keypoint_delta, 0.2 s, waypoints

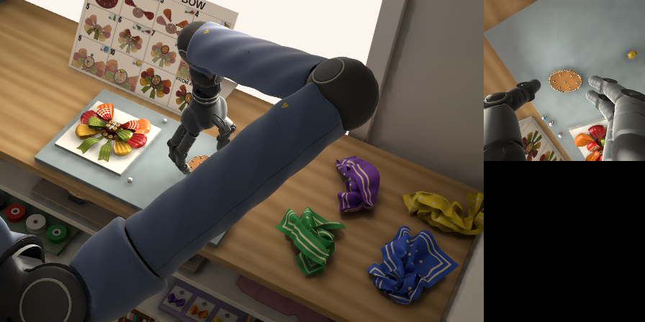R 16 1354 1281, 0 100 0, -82 0 -57, 87, tips 0 -56 177, 15 54 178, -15 54 178. Camera 1416, 6 73 68, 100 -8 0

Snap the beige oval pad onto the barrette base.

R499508500503499503496499498t500500500i500500500m500501500
